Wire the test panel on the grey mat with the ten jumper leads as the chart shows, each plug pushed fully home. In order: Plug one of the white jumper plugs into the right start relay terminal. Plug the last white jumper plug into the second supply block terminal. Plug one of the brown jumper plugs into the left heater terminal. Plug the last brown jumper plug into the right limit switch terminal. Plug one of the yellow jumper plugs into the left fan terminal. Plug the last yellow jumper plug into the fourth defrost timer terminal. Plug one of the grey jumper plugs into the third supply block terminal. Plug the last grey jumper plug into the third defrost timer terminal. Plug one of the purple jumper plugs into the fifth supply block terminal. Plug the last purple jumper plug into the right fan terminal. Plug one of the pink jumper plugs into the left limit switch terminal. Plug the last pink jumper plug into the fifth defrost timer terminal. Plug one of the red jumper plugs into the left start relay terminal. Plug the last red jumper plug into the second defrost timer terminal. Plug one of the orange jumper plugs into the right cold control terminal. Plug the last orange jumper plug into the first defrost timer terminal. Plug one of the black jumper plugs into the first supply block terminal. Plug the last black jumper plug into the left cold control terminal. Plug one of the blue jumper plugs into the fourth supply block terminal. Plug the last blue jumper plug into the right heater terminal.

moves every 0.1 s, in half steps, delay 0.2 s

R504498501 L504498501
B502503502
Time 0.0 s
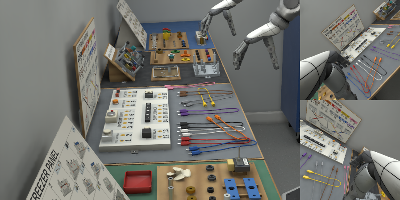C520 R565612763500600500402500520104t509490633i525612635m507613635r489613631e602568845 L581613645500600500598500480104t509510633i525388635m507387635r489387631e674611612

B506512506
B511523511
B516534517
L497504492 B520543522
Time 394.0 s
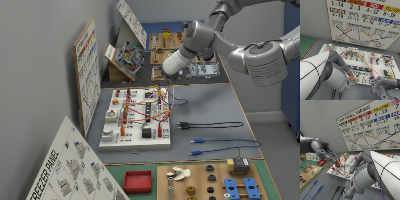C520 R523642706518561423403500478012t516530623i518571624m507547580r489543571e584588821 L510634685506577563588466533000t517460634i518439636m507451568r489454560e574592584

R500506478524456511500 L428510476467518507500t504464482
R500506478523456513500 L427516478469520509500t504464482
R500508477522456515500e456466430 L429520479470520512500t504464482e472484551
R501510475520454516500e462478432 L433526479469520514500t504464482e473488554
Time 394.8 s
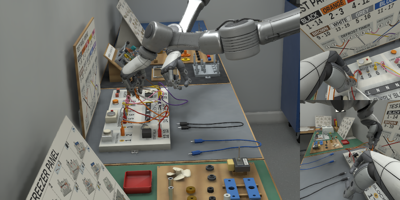C520 R523648698541584465435500424012t516530623i518571624m507547580r489543571e563564796 L480641674511597521598485517000t517460634i518439636m507451567r489454560e561581603

R505512481508456523500 L477538493483514515500t504464482
R506512483507462520500 L484538496492510510500t504464482
R505512487506468517500 L489536496496506505500t504464482
R504514491504480512500 L495532496t504464482
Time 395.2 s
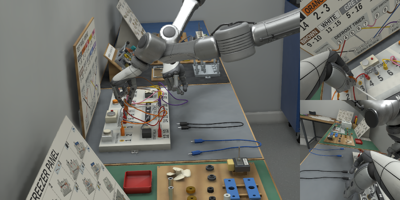C520 R524651694533594488468500405012t516530623i518571624m507547580r489543571e559563784 L469651671502600502600498502000t517461634i518439636m507451567r489454560e559584610

R503514493502490505500 L499524497t504464482
R503510497 L502514501t504464482
L502504501499500502500t504464482
Lt504464482
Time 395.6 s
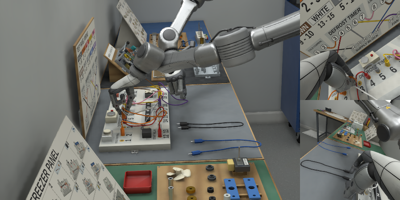C520 R524655692526597496484500401012t516530622i518571624m507547580r489543571e557564779 L467658670501600500600499499000t517461634i518439636m507451567r489454560e560589612

Lt504464482
Lt504464482
Lt504464482
L507498505503500503500t504464482
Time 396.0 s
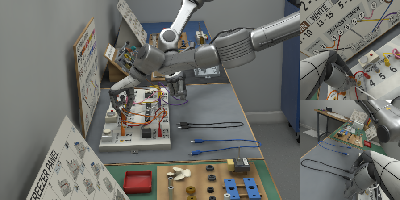C520 R524655692526597496484501401012t516530622i518571624m507547580r489543571e557565779 L467659670500600500600500499000t517461634i518439636m507451567r489454560e560590613

L511500511504500506500t504464482e503504499
L510508508t504464482
L506514502t504464482
L503514499t504464482
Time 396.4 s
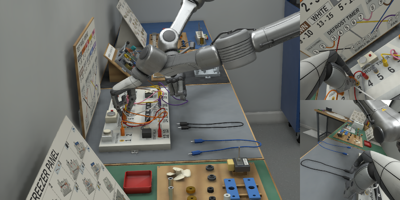C520 R524655692526597496484501401012t516530623i518571624m507547580r489543571e557565779 L468659671498600501600502499000t517461634i518439636m507451567r489454560e560590612

L500510500t504464482
L499504497t504464482
L498500493t504464482
L497498492t504464482
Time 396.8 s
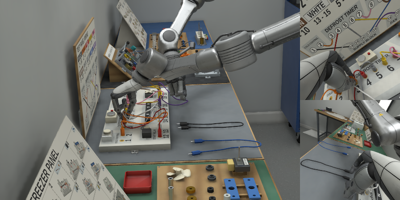C520 R524656692526597496484501401012t516530622i518571624m507547580r489543571e557565779 L468663671498600501600502499000t517461634i518439636m507451567r489454560e561592612

L498498493t504464482
L500500496t504464482
Lt504464482
L503504499t504464482
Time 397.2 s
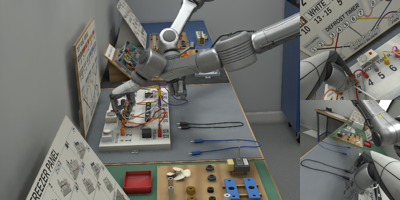C520 R524655692526597496484501401012t516530622i518571624m507547580r489543571e557565779 L467663670498600501600502499000t517461634i518439636m507451567r489454560e561592612

L503506499t504464482
L503506499t504464482
L502506501t504464482
Lt504464482
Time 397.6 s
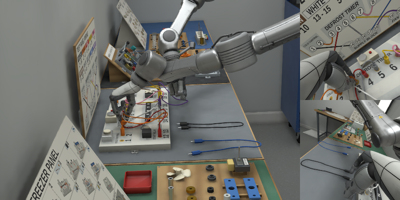C520 R524655692526597496484501401012t516530623i518571624m507547580r489543571e557565779 L467664670498600501600502499000t517461634i518439636m507451567r489454560e561592613

Lt504464482
Lt504464482
Lt504464482
Lt504464482
L503508499t504464482
